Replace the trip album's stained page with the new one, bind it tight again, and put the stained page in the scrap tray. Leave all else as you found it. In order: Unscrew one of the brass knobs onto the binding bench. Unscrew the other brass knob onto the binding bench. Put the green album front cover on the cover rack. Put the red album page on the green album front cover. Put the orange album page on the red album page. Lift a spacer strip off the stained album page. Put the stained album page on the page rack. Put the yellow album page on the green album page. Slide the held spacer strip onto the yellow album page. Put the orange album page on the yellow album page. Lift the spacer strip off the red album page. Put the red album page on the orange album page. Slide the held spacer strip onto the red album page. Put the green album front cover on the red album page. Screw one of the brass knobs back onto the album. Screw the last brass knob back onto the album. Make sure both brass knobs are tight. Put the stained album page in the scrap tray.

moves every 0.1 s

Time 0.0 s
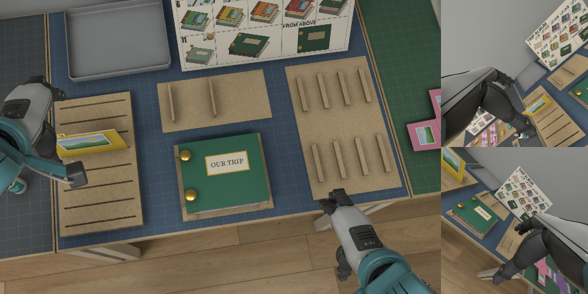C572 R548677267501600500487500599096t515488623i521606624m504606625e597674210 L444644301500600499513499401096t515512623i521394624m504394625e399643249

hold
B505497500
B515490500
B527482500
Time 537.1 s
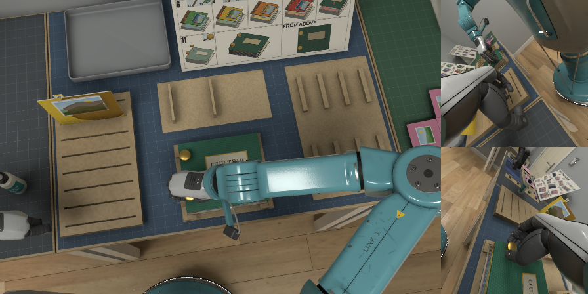C572 R486729295500600501405500532014t514532623i524561625m505562624e578659285 L405721275499600500401499486023t516480606i517427607m506456574e334667221

R500500501500524500500
R500500501500515500500
hold
hold
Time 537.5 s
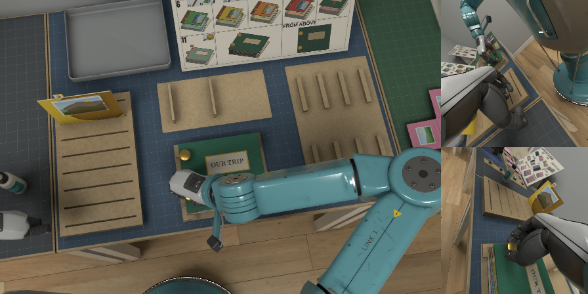C572 R486729295500600501415499553014t514532623i524561625m505562624e578663286 L405721275499600500401499486023t516480606i517427607m506456574e334667221

hold
Rt501512496i499494498m500495498
Rt501500500i500500501m500499500
R499501501t500499500i500501500m500501500
Rt500499500i500501500m500502500
R500501500t499499500i500502500m500503500
Rt500499500i500503500m500503500
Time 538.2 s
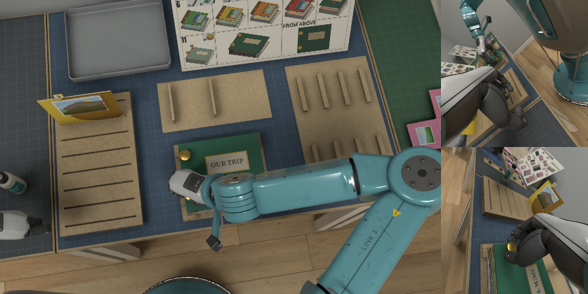C572 R486729295500600501415500553021t514529624i524564626m505565624e578663286 L405721275499600500401499486023t516480606i517427607m506456574e334667221

Rt500492500i500510500m500509501
Rt501487500i500511500m501510501
Rt501491500
Rm501504500
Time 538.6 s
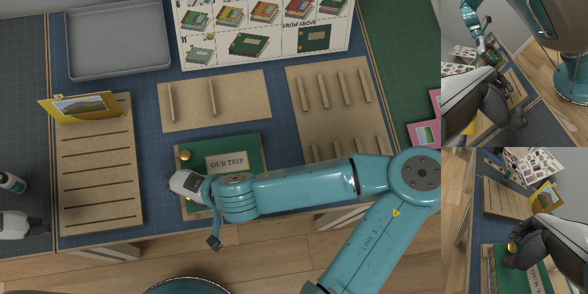C572 R486729295500600501415500553041t515518624i524575626m506574625e578663286 L405721275499600500401499486023t516480606i517427607m506456574e334667221

hold
hold
R500500500500495500500
R500500500500486500500
R501500499500477500500e501485497
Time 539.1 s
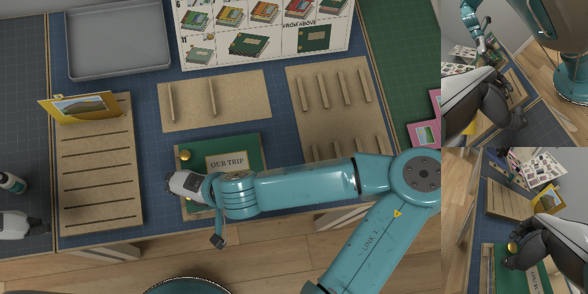C572 R486729295500600501411500545042t515518624i524575626m506575625e578662286 L405721275499600500401499486023t516480606i517427607m506456574e334667221

R501500500500471500500
R500499501500468500500
R500499501500468500500e494496504
R500500501500468500500e495513506
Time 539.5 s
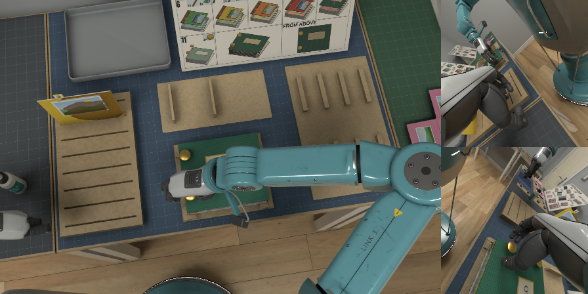C572 R486729295500600501400500502043t515518624i524575626m506575625e577656286 L405720275499600500401499486023t516480606i517427607m506456574e334667221

R500500500500466500500
R500500500500461500500
R499500500500456500500
R499499500500454500500
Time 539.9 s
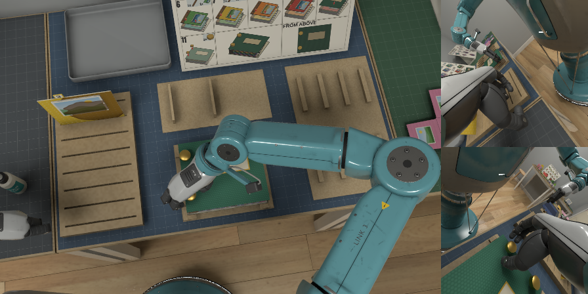C572 R486729296500600501414500449042t515518624i524575626m506575625e571664292 L405721275499600500401499486023t516480606i517427607m506456574e334667221

R499499500500454500500e467507520
R499500500500454500500
R499500501500454500500e461502517
R500500500501454500500
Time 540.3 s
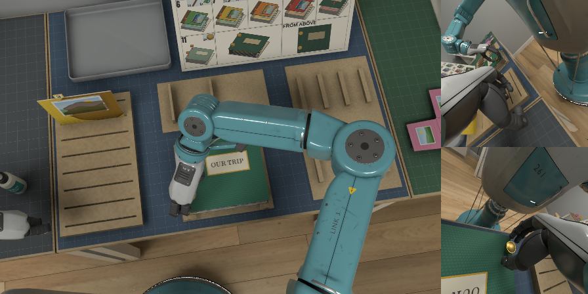C572 R486729296499600500466499406042t515518624i524575626m506575625e556667299 L405720275499600500401499486023t516480606i517427607m506456574e334667221

R500501499501454499500
R500501500501454499500e461495510
R499501501501454499500e462490507
R499500500501454500500
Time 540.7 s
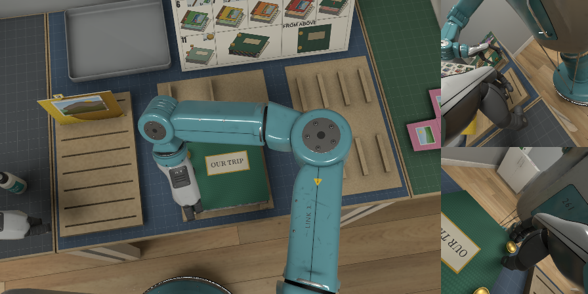C572 R485729296499600500532500405042t515518624i524575626m506575625e540665304 L405721275499600500401499486023t516480606i517427607m506456574e334667221

R499500500500455500500e470494502
R500500500500463499500
R500499500501473499500e484491500
R501500500501485500500
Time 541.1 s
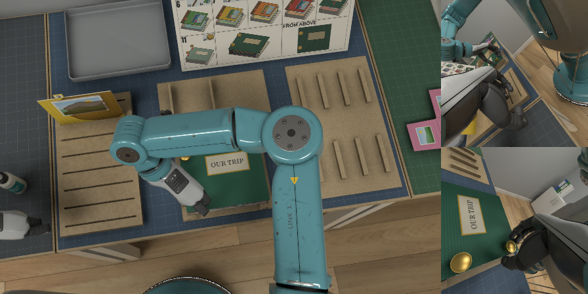C572 R485729296500600499577500436042t515518624i524575626m506575625e531663304 L405721275499600500401499486023t516480606i517427607m506456574e334667221

R500500500500494500500
hold
hold
hold
Rt500505501i500494500m500495500
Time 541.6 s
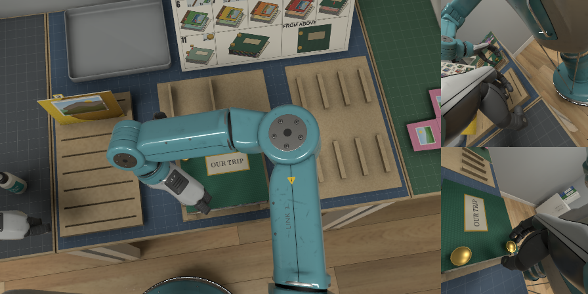C572 R485729296500600499580500440042t515518624i524575626m506575625e530662304 L405720275499600500401499486023t516480606i517427607m506456574e334667221

hold
Ri500494500m500495500
Rt500505500i500494500m500495500
Rt500505500i500494500m500495500
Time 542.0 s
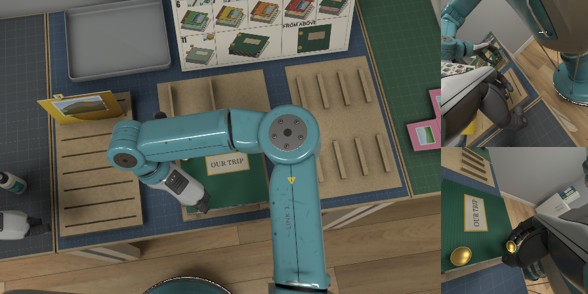C572 R485729296500600499580500440031t515523625i524568626m506569625e530662304 L405721275499600500401499486023t516480606i517427607m506456574e334667221

Rt500506500i500494500m500495500
Rt500506500i500494500m500495500
Rt500506500i499499500m500495500
Rt500505499m500495500
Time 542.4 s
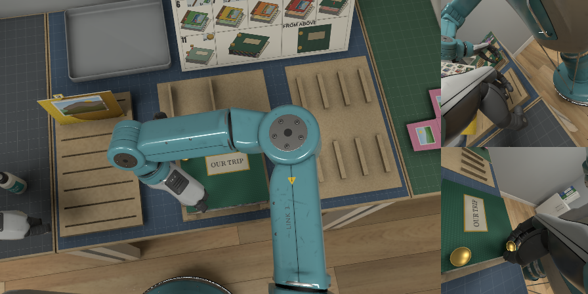C572 R485729296500600499580500440019t515530625i524564626m506563626e530662304 L405720275499600500401499486023t516480606i517427607m506456574e334667221

Rt500501499m500497500
Rt501510497i499491498m500496498
Rt502519494i499487496m499492496
Rt502520494i499487496m499492496
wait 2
Ri497488496m500492496
Rt502520493
Ri497487496
Rt503521493
R500500500500501500500t503521492i498486495
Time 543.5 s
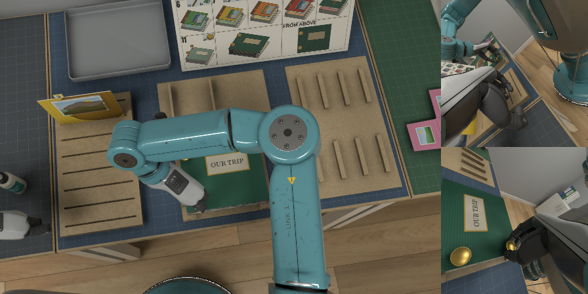C572 R485729296500600499580500440015t515532624i524563626m506561625e530662304 L405720275499600500401499486023t516480606i517427607m506456574e334667221

R500500500500509500500t503522492m500491496
R500500500500518500500e509499500
R500500500500530501500t503523492i497486495
R500500500500540500500t504523491e524502499
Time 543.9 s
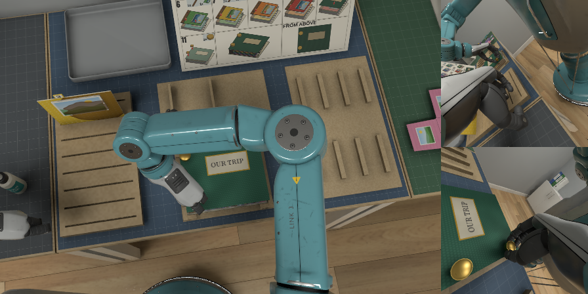C572 R485729296500600500562500422015t514532624i525562626m506561625e534663304 L405721275499600500401499486023t516480606i517427607m506456574e334667221

R501500501500545500500t504524491i497486495m499490496
R501500500500546500500e534501495
R501500500500546501500t505525491i497485495
R501500500500546501500t505525490e538499490
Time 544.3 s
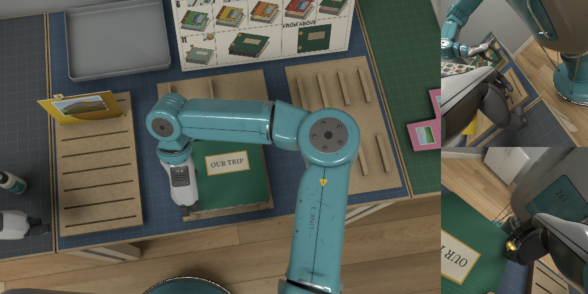C572 R485729296499600500500500400015t514532624i524562626m505561625e547663302 L405720275499600500401499486023t516480606i517427607m506456574e334667221

R501500500499546501500
R501500499499546500500e539497485
R501500499500546500500
R500500499500545500500e535492481
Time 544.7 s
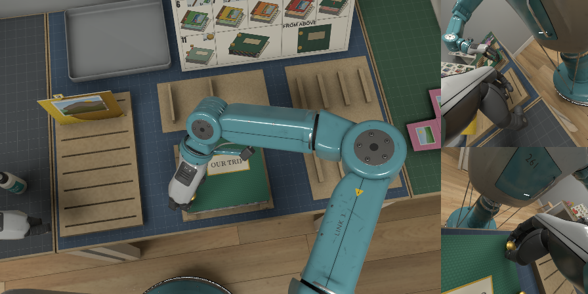C572 R486729296500600500437500423015t514532624i524562626m505561625e563662296 L405721275499600500401499486023t516480606i517427607m506456574e334667221

R500500499500545501500
R501501499501545501500e526483481
R500501499500540500500
R500501499500534500500
